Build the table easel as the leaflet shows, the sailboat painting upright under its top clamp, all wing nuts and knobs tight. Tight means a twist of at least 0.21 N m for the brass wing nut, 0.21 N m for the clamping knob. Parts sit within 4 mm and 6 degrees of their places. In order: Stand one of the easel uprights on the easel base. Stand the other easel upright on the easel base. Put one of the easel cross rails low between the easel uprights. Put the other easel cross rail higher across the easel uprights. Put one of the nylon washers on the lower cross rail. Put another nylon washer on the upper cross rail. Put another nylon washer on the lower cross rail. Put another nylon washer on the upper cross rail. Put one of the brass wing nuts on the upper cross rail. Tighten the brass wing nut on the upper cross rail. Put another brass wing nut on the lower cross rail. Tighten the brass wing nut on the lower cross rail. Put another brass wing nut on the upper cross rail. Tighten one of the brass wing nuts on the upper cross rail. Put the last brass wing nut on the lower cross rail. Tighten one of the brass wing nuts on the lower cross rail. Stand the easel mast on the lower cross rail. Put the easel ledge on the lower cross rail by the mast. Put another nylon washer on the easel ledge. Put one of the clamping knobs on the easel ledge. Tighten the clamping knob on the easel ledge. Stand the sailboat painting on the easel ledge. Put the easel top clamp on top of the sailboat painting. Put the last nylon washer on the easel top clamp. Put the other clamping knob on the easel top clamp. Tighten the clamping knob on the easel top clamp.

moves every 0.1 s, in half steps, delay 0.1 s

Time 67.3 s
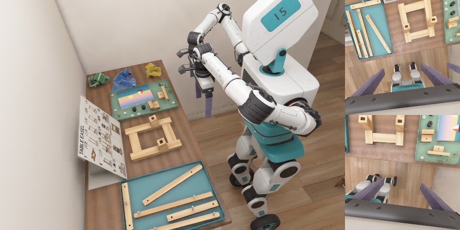C543 R514703531500600501480499598128e557632592 L516679454500600500480500598128e549623387

hold
B500500495
B500500484
B500500468
R501500503 L501500503 B500500454
B500500442
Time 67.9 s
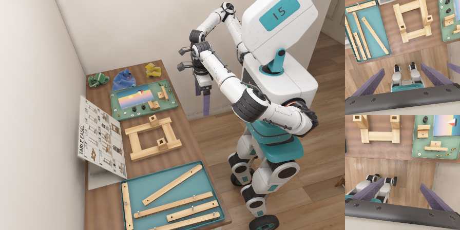C543 R518703537500600501487499599128e563632595 L515679460500600500487500599128e545623390

B500500434
R502500501 L499500502 B500500430
B500500431
B500500436
R500500500 B500500444
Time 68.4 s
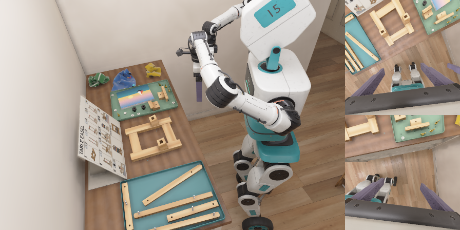C543 R538703557500600501512499599128e594633602 L515679484500600500512500599128e527623408

B500500455
B500500469
R498500499 L499500497 B500500485
R496500498
L499500497
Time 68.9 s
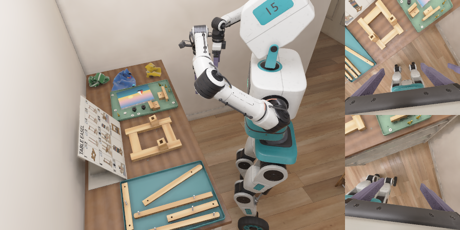C543 R548703565500600501524499597128e613633603 L517679495500600500524500597128e518623421

hold
hold
L498506490500498500500
L494512477501496498494
L488514458500494496500
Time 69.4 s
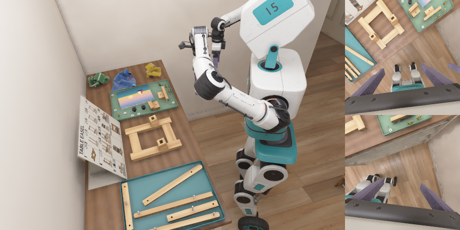C543 R548703565500600501524499597128e613632603 L517680494500600500523500597128e518624419

L483516444500494496489
L482522433500492496500
L483526427498490495495
L483528427498490495500e501520431
L482530430498492495495
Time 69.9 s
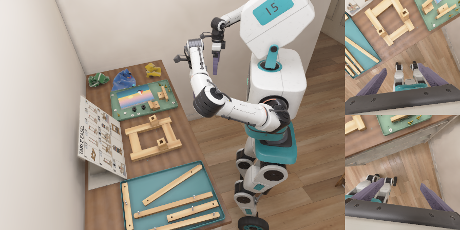C543 R548703565500600501524499597128e613633603 L513686477504600501515499599112e516629404

L482528430498492495500
L482528426498490495495
L480528425500490496500
L479528427500490496495e516526437
L480526429498492495500
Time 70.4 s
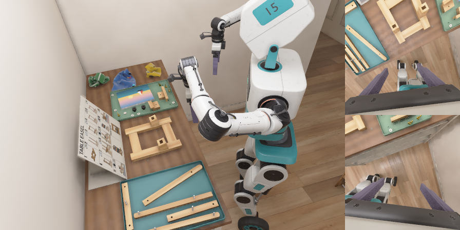C543 R548703565500600501524499597128e613633603 L508694457509600502507498600097e518637385

L478524428498492495495
L479526427498490495500
L481528427498490495494
L482528428498490495500
L484530429500490496495
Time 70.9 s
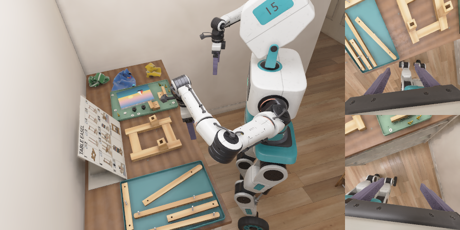C543 R548703565500600501524499597128e613632603 L503701437514599502498498600086e524645369

L482532428500490496500
L480534429498492495495e529522465
L474530431498492495500
L473524433497490496495
L475524429498490495500
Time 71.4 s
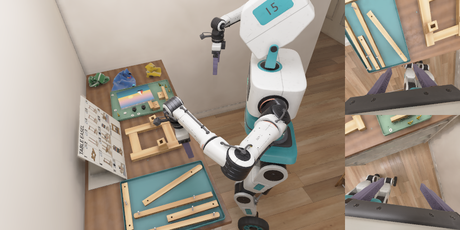C543 R548703565500600501524499597128e613633603 L497709418519598504489498599071e532653359

L477526426500490496495
L480528425500490496500
L483528427497492496496
L482526433497492496500
L482522442499492497500
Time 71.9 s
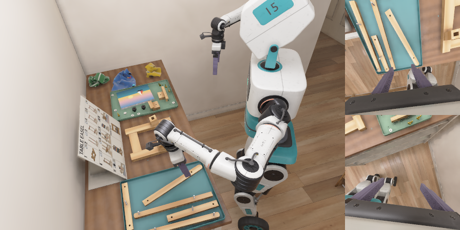C543 R548703565500600501524499597128e613632603 L492717398523597505480499598062e538659353

L486516457499494497500
L491512473498496499500
L495506488498498499500
L497500496500500500503
L500500500
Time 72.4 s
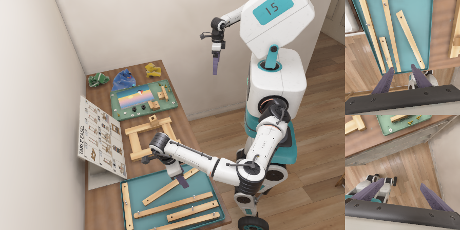C543 R548703565500600501524499597128e613632603 L489720389525597506476500597062e540661352

hold
hold
L500500500500500500495
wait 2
L500508496500500500490
L500518491
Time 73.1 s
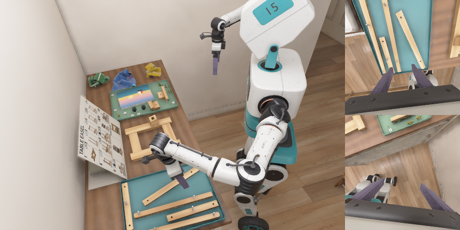C543 R548703565500600501524499597128e613632603 L489720389525597506476500597065e540661352

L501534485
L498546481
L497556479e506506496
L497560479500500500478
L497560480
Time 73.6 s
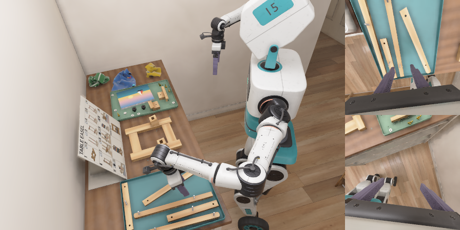C543 R548703565500600501524499597128e613633603 L489732384525597506476500597044e541663351

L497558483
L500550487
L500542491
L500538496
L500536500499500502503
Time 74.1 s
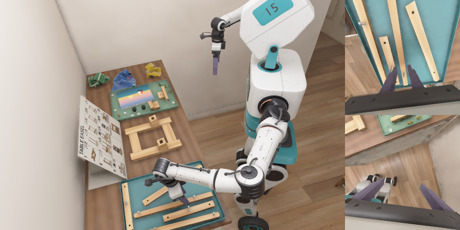C543 R548703565500600501524499597128e613633603 L489746381525597507476500597037e541666351

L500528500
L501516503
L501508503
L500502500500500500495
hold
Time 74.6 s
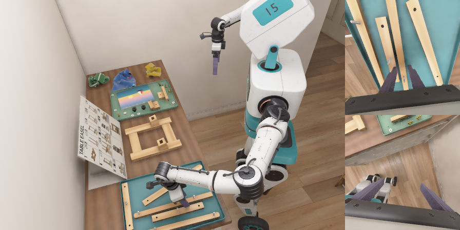C543 R548703565500600501524499597128e613633603 L489751381525597506476500597040e540667351

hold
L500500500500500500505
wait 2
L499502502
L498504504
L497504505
